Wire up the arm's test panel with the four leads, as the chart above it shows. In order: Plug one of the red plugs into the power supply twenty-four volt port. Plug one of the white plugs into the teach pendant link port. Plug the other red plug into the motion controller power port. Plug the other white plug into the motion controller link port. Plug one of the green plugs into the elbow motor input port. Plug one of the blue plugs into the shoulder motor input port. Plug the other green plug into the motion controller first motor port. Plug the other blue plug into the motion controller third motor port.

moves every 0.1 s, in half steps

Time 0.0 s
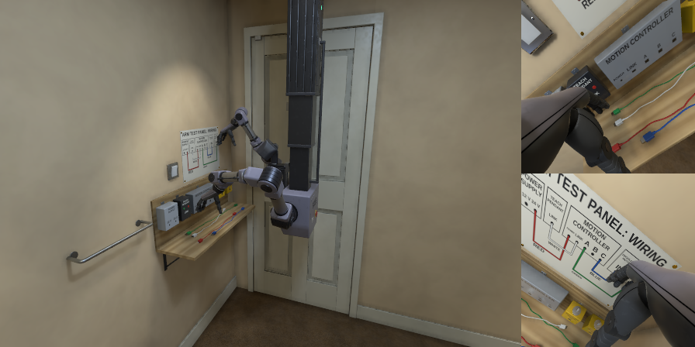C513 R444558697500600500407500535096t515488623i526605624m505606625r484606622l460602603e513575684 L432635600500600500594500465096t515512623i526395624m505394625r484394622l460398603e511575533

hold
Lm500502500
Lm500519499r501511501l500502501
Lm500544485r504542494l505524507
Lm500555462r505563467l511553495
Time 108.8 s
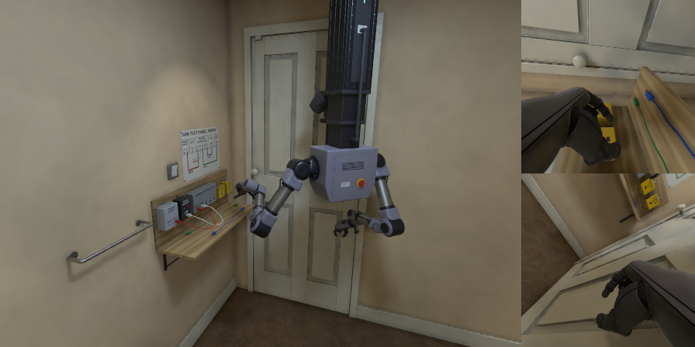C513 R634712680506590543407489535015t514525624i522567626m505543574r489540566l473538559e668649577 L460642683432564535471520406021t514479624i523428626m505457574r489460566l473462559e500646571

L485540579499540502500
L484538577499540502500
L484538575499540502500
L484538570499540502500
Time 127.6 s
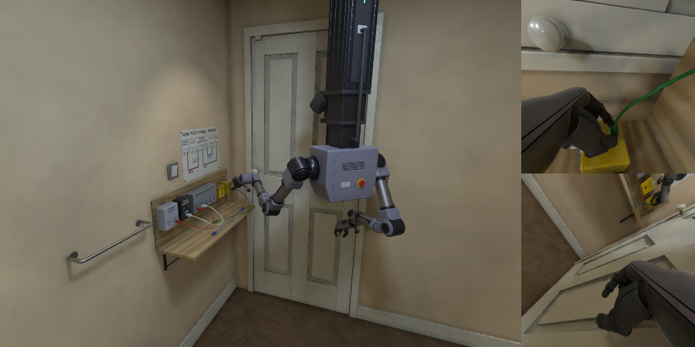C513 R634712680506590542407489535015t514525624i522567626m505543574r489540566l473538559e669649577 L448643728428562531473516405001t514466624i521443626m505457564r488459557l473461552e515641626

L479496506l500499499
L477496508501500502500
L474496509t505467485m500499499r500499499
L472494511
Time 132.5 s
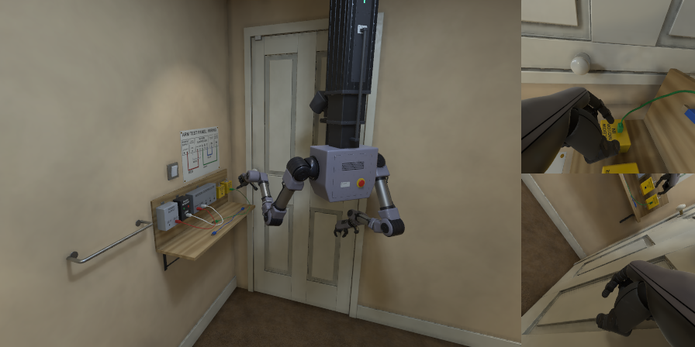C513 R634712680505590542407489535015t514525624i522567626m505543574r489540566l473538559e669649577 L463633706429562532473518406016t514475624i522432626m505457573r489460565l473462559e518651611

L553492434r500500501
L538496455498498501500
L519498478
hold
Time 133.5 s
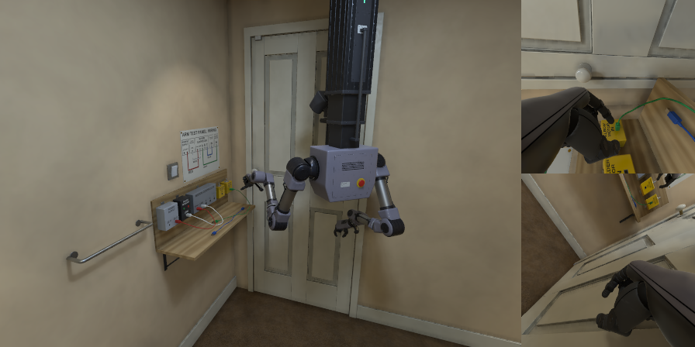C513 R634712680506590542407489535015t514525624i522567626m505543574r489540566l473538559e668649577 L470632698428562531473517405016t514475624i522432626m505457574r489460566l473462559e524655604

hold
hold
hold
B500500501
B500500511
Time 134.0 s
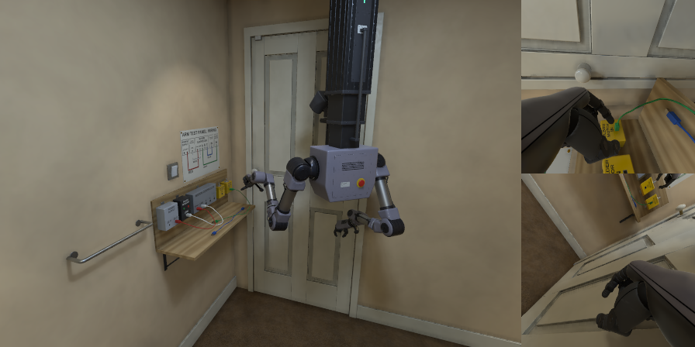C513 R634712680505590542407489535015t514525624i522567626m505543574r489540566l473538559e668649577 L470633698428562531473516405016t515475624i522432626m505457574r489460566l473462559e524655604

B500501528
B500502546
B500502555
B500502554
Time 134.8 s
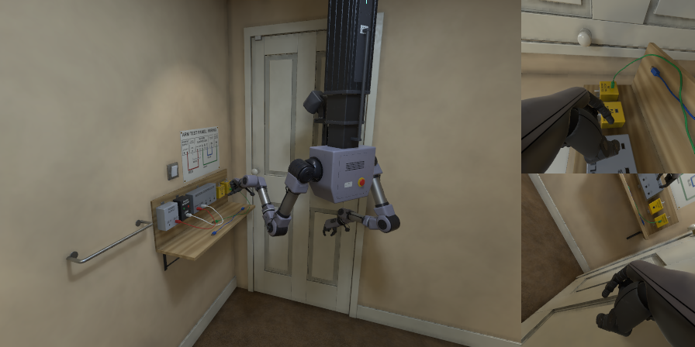C513 R615712684497590543402489517015t514525624i522567626m505543574r489540566l473538559e669649589 L451633670423562517492517402016t515475624i522432626m505457574r489460566l473462559e522655588

hold
hold
hold
L503506505500508500500t500501500i500499500
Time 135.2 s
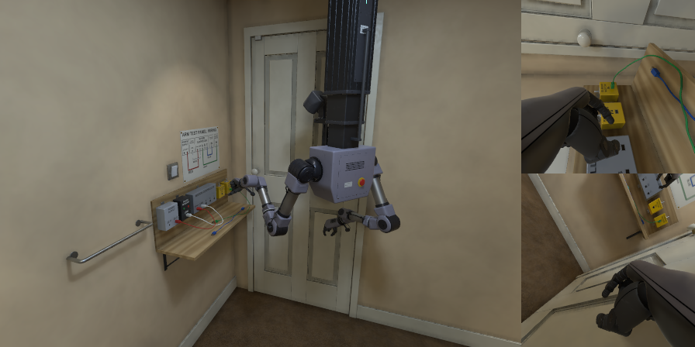C513 R615712684497590543402489517015t514525624i522567626m505543574r489540566l473538559e669649589 L451633670423562517492516402016t515475624i522432626m505457574r489460566l473462559e522655589

L507512512500516500500
L509520519500526500500
L511526526500534500500
L513530527500538500500
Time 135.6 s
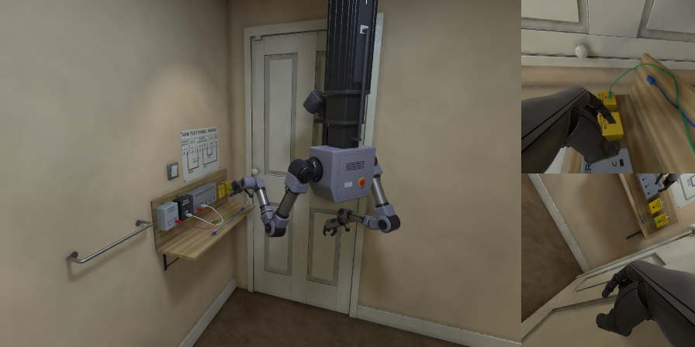C513 R616712684497590543402489517015t514525624i522567626m505543574r489540566l473538559e669649589 L453637675427562529476516404017t514476624i522431626m505457574r489460566l473462559e518654584

L514532529501542498500
L514532531501542498500
L511532532500542500500
L513532533500542500500
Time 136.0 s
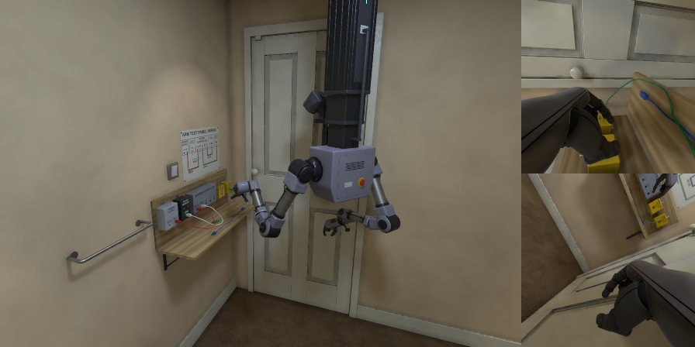C513 R615712684497590543402489517015t514525624i522567626m505543574r489540566l473538559e669649589 L456643681438562548449516415017t514476624i522431626m505457574r489460566l473462559e511652579

L513530533501542498500
L512530531501542498500
L510530530499542498500
L509532532498544499500
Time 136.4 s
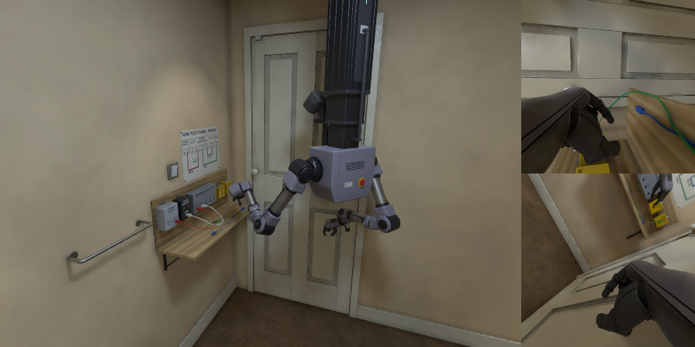C513 R615712684497590543402489517015t514525624i522567626m505543574r489540566l473538559e669649589 L460650689455563564427516433017t514476624i522431626m505457574r489460566l473462559e504648580

L511530534500542500500
L511530532500542500500
L511530532501542498500
L509530532499540498500
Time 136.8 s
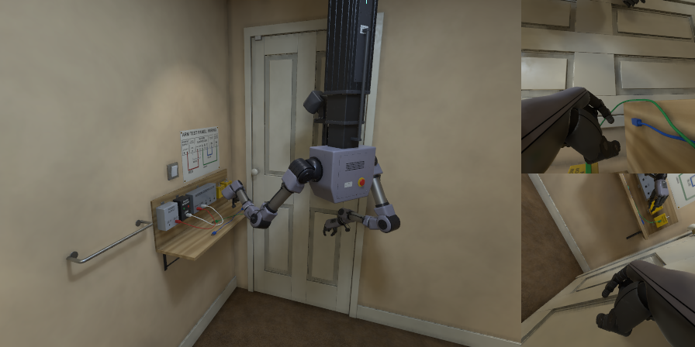C513 R615712684497590543402489517015t514525624i522567626m505543574r489540566l473538559e669649589 L463656696476562574411516458017t514476624i522431626m505457574r489460566l473462559e499643589

L511530534498540499500
L511530532500540500500
L509528532500540500500
L507522525498530499500
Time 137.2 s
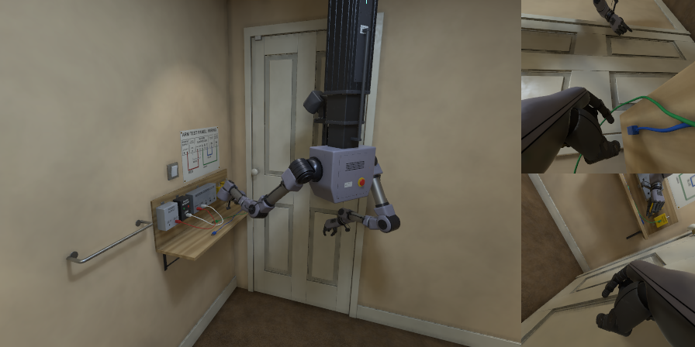C513 R615712684497590543402489517015t514525624i522567626m505543574r489540566l473538559e669649589 L466663703498562578402516485017t514476624i522431626m505457574r489460566l473462559e496634605

L507514519498522499500
L506510508
hold
hold
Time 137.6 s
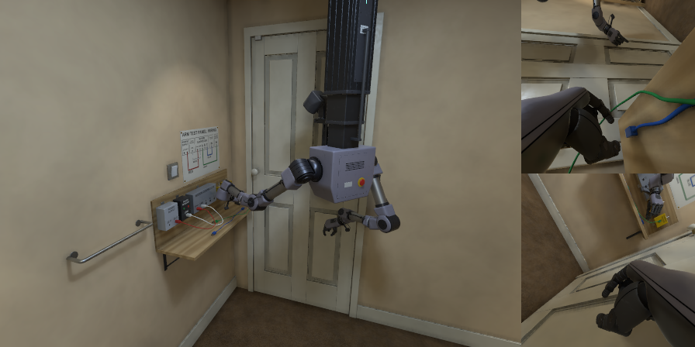C513 R615712684497590543402489517015t514525624i522567626m505543574r489540566l473538559e669649589 L467664705506563578402517495017t514476624i522431626m505457574r489460566l473462559e495629612

hold
hold
L499512504
L498524506499502502500
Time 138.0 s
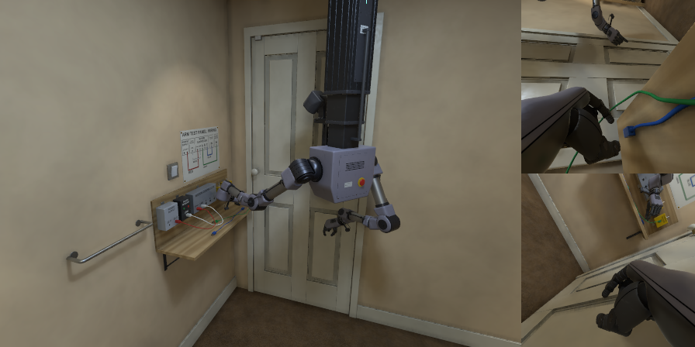C513 R615712684497590543402489517015t514525624i522567626m505543574r489540566l473538559e669649589 L467666705506563578402517495017t514476624i522431626m505457574r489460566l473462559e495628612

L500528506
L499526504
L499522502
L499518502
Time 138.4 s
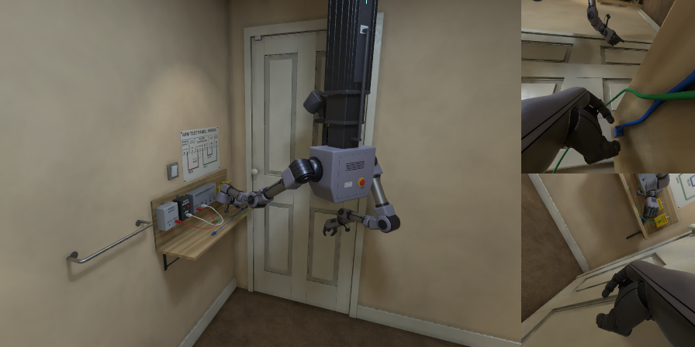C513 R615712684497590543402489517015t514525624i522567626m505543574r489540566l473538559e669649589 L467671706506563578401516495017t514476624i522431626m505457574r489460566l473462559e495626615

L499510502
hold
hold
L500500500498500499500
hold
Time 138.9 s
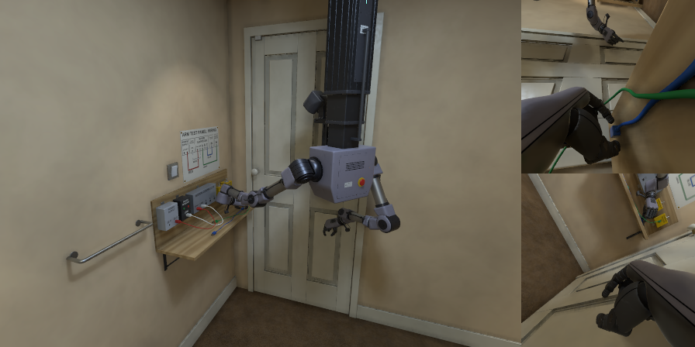C513 R615712684497590543402489517015t514525624i522567626m505543574r489540566l473538559e669649589 L467672706506563577401516495017t514476624i522431626m505457574r489460566l473462559e495625616

hold
hold
L501500502
L503500505502498499500
L503500505
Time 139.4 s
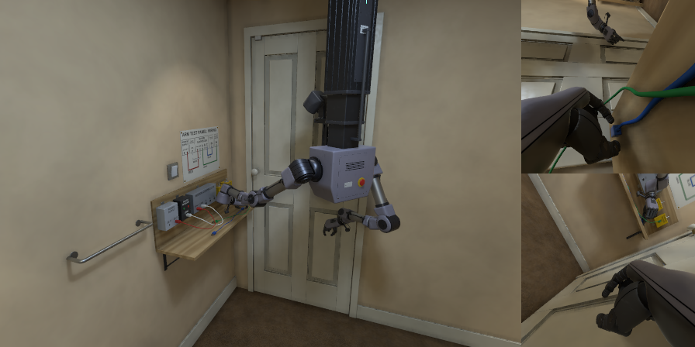C513 R615712684497590543402489517015t514525624i522567626m505543574r489540566l473538559e669649589 L467672707506563578402517495017t514476624i522431626m505457574r489460566l473462559e495625617

hold
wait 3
Lt501499500i500502500
Lt501495500i500505500
hold
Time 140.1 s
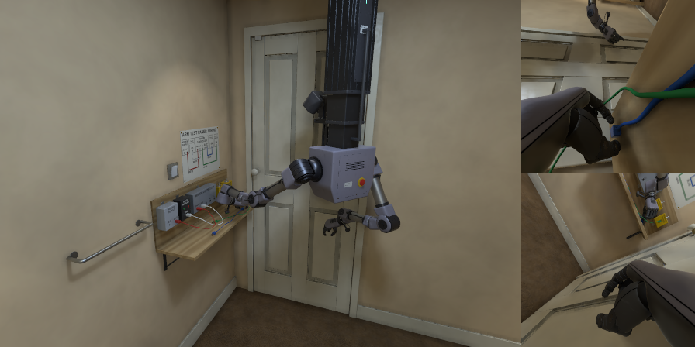C513 R615712684497590543402489517015t514525624i522567626m505543574r489540566l473538559e669649589 L467672707506563578402517494015t515475624i522433626m505457574r489460566l473462559e495625616

Lt500496500i500505500
Lt500496500i500505500
Li500505500
Lt500497500i500506500
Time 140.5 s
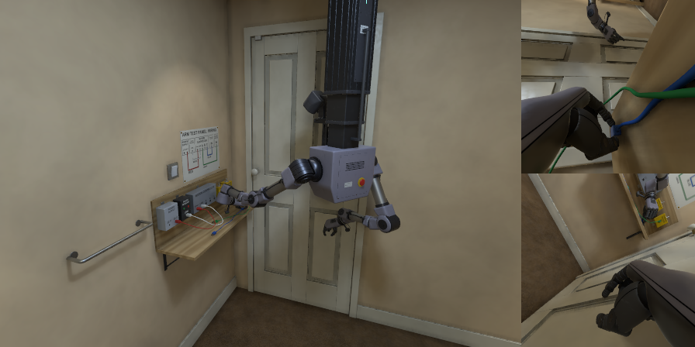C513 R615712684497590543402489517015t514525624i522567626m505543574r489540566l473538559e669649589 L467672707506563578402517494007t515470624i522439626m505457574r489460566l473462559e495625616

Lt500496500i500502500
Lt500496499i499506498
Lt501490497i499511496m500500497r500500497l500500498
Lt502485495i499516493
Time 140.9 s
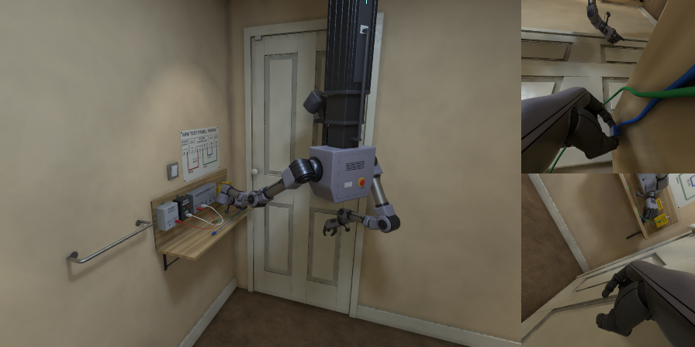C513 R615712684497590543402489517015t514525624i522567626m505543574r489540566l473538559e669649589 L467672707506563578402517494005t515469624i521441626m505457573r489460566l473462559e495625616

Lm500500497r500500497l500500497
Lt502485496i499516494m500500497r500500497
Lm500500497r500500497l500500498
Lt503485495m500500497l500500498
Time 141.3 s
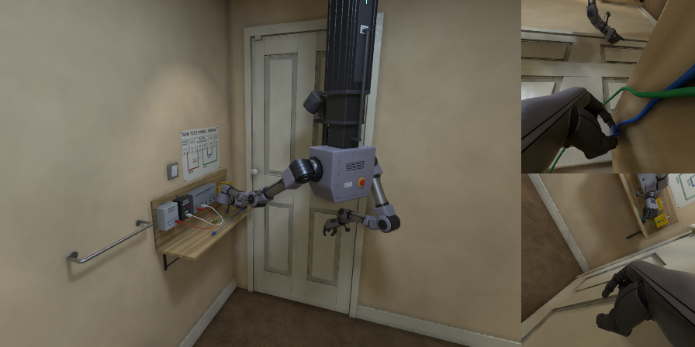C513 R615712684497590543402489517015t514525624i522567626m505543574r489540566l473538559e669649589 L467672707506563578402517494003t514467624i521442626m505456569r489460561l473462556e495625616

L500498500m500500497r500500497l500500498
L496492501500494500500
L492484500500486500500i499516493m500500497r500499497l500499498
L487474500501476498500
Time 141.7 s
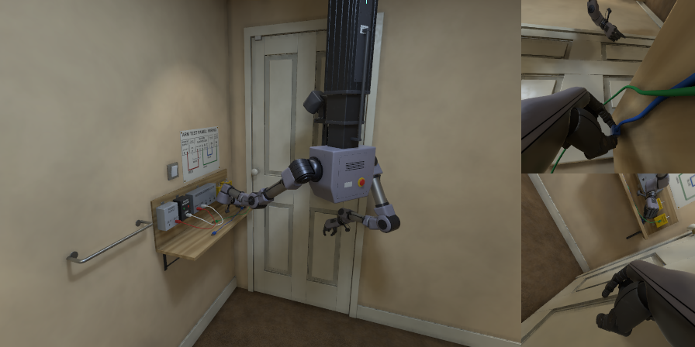C513 R615712684497590543402489517015t514525624i522567626m505543574r489540566l473538559e669649589 L466670707503563578402517490003t514467624i521442626m505456566r488459558l473462554e496628614

L485464500499468498500
L484454504501462498500m500499498r500499499l500499498
L488452507501462498500
L489450509501462496500
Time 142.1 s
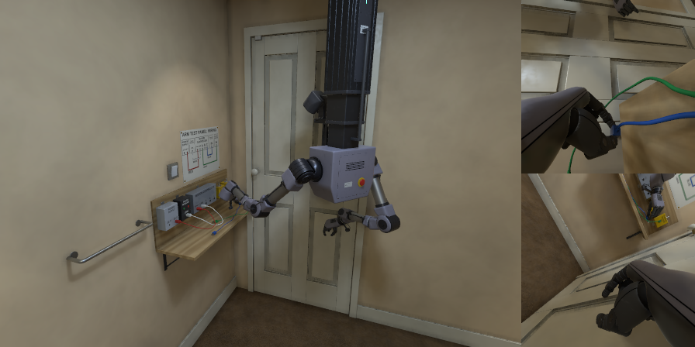C513 R615712684497590543402489517015t514525624i522567626m505543574r489540566l473538559e669649589 L463662708484564576408518466003t514467624i521442625m505456563r488458557l472461551e499637605

L490448512501462496500
L489448516502462499500
L491450516502462501500
L491450518501462498500
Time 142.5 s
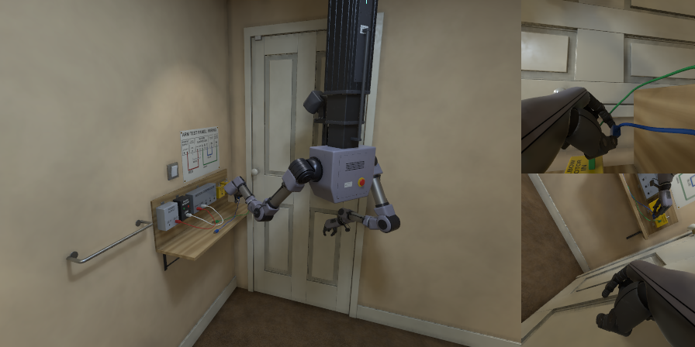C513 R615712684497590543402489517015t514525624i522567626m505543574r489540566l473538559e669649589 L460651710466564569421519442003t514467624i521442625m505455563r488458556l472461551e505641604

L490450520501462498500t505485496r500499499l500499500
L490450520500462500500
L490452520500460500500
L491456518500460500500
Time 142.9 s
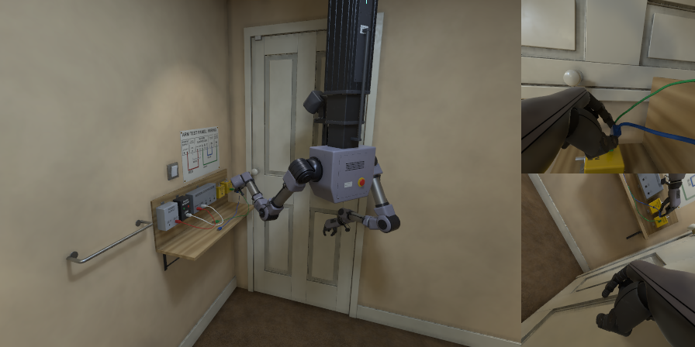C513 R615712684497590543402489517015t514525624i522567626m505543574r489540566l473538559e669649589 L457641714449564557440521423004t515468624i521442625m505455563r488457556l472460551e512642611

L489460516500462500500
L485466508500462500500
L481474501500462500500
L478484489499460502500
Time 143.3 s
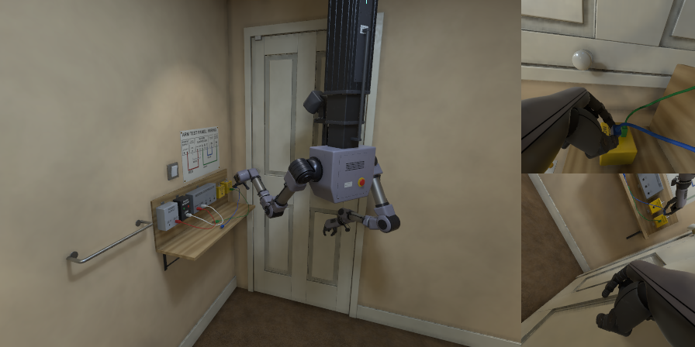C513 R615712684497590543402489517015t514525624i522567626m505543574r489540566l473538559e669649589 L453634715436564542462522410004t515468624i521442625m505455563r488457555l472460551e520641619

L474492476499460502500
L469506457499462502500
L462518443502466501500
L466522444502472501500
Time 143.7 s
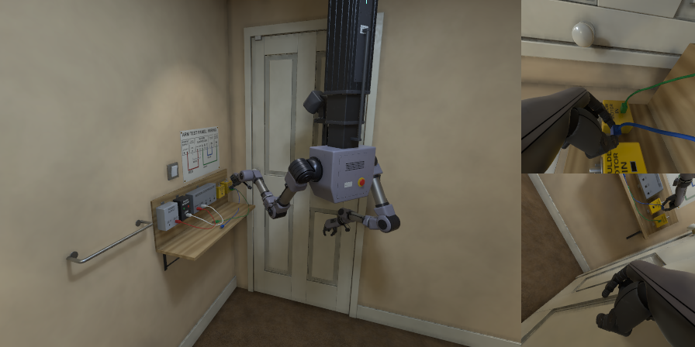C513 R615712684497590543402489517015t514525624i522567626m505543574r489540566l473538559e669649589 L447634707427564524488522403004t515468624i521442625m505455563r488457555l472460551e523643618

L476518455499482502500
L488510476498490501500
hold
hold
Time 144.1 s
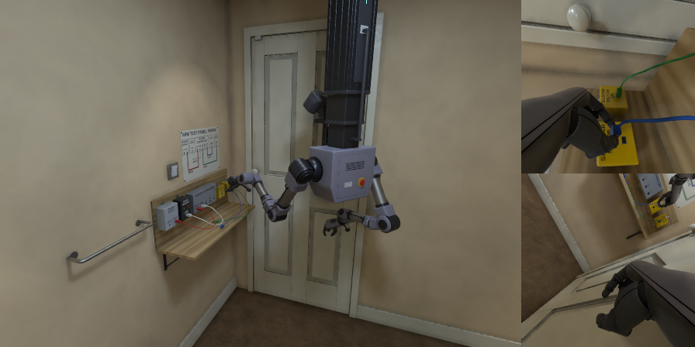C513 R615712684497590543402489517015t514525624i522567626m505543574r489540566l473538559e669649589 L443636700425564518496522403004t515468624i521442625m505455563r488457555l472460551e523645614

hold
hold
L497512497498502499500
L493524494
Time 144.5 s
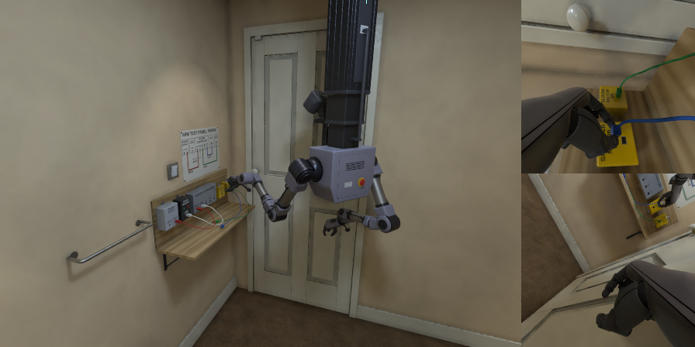C513 R615712684497590543402489517015t514525624i522567626m505543574r489540566l473538559e669649589 L443637700425564518496522402004t515468624i521442625m505455563r488457555l472460551e523645614

L489528495496502499500
L488524497497504497500
L487516500
L487512500498500499500
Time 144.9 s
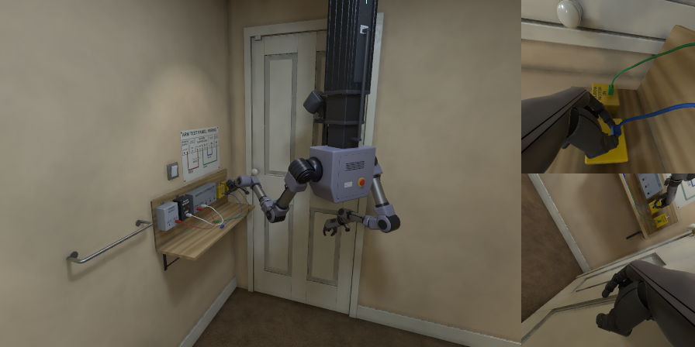C513 R615712684497590543402489517015t514525624i522567626m505543574r489540566l473538559e669649589 L441642699426565518494520402004t515468624i521442625m505455563r488457555l472460551e521646612

Lt502485495i499515494
L498502501
hold
hold
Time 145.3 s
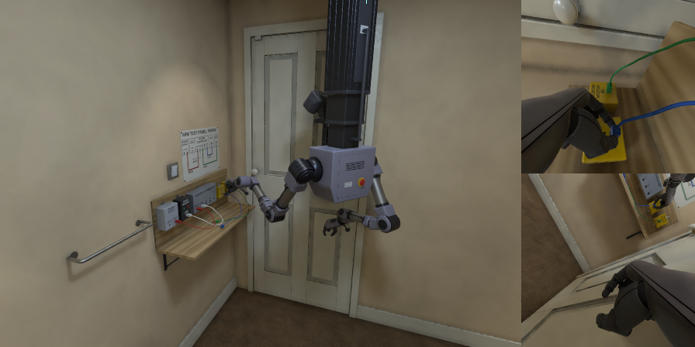C513 R615712684497590543402489517015t514525624i522567626m505543574r489540566l473538559e669649589 L440643700426565517494519402003t515467624i521442626m505455563r488457555l472460551e520645612

hold
L500500500500502500500
L498498501
L493498502502502501500
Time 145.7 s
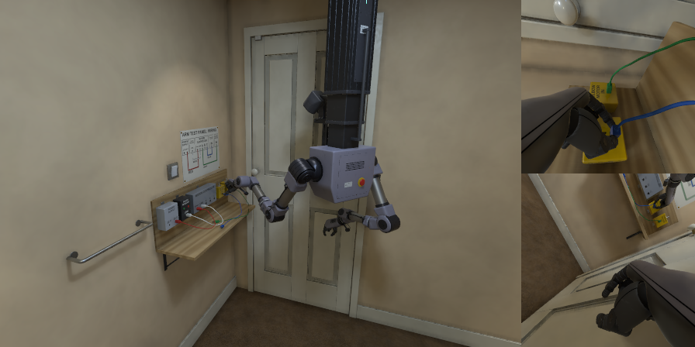C513 R615712684497590543402489517015t514525624i522567626m505543574r489540566l473538559e669649589 L439642700426565518493519402003t515467624i521442626m505455563r488457555l472460551e520645612

L491500504
L491500504
L488500505
L488500505
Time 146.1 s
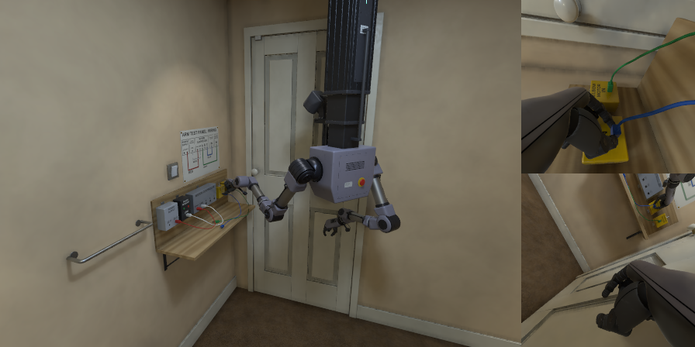C513 R616712684497590543402489517015t514525624i522567626m505543574r489540566l473538559e669649589 L438643701426565519493520402003t514467624i521442625m505455563r488457555l472460551e518644612

L486500504
L487500502
L502500499
hold
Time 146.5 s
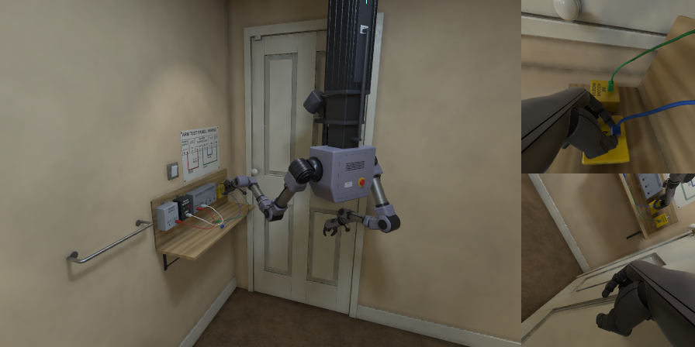C513 R615712684497590543402489517015t514525624i522567626m505543574r489540566l473538559e669649589 L437642701426565519493520402003t514467624i521442625m505455563r488457555l472460551e518644612

hold
L501500498
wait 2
L498500499499500502500t505477491i498523489r500500501
L494500500501502504500t506469486i497530483
